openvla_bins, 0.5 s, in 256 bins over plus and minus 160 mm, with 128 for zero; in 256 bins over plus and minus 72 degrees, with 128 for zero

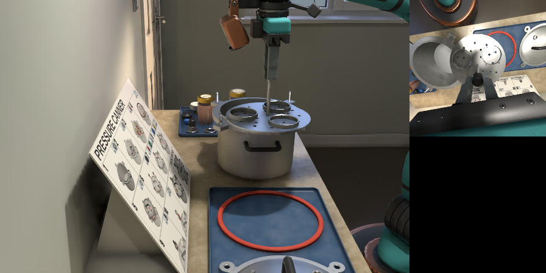R 144 -142 995, 0 92 39, 10 39 -91, 23. Camera 1439, 0 -92 -40

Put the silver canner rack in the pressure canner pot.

128 87 206 128 127 128 0
